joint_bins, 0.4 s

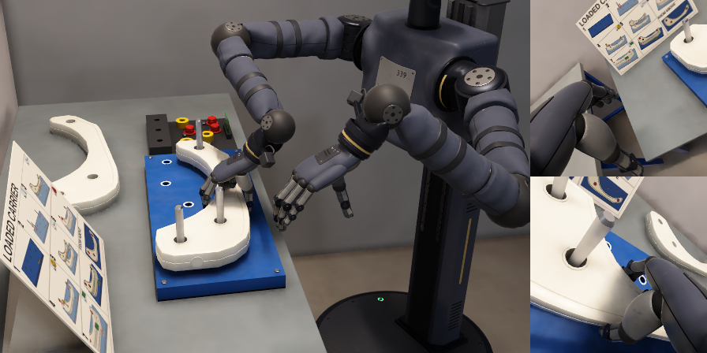R joints 96 12 -108 98 -118 92 -58, 537 -29 60, -1 -2 -100, 84 -54 0, 71, tips 15 6 125, 23 95 125, 6 89 125, -10 43 55, -22 42 50. L joints 67 55 -30 93 72 -93 4, 579 355 257, 0 0 -100, -94 35 0, 96, tips 15 12 123, 21 -106 124, 4 -106 125, -13 -107 122, -28 -104 102. Torso joints 625. Base. Camera 1198 1229 903, -45 -76 -47, -86 51 1

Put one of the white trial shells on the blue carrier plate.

128 129 129 127 129 127 127 162 126 101 132 128 138 128 128 140 130 128 128 128 128 128 128 128 128 128 128 128 128 128 255 128 128 128 128 128 128 128 128 128 128 128 128 128 128 128 128 128 128 128
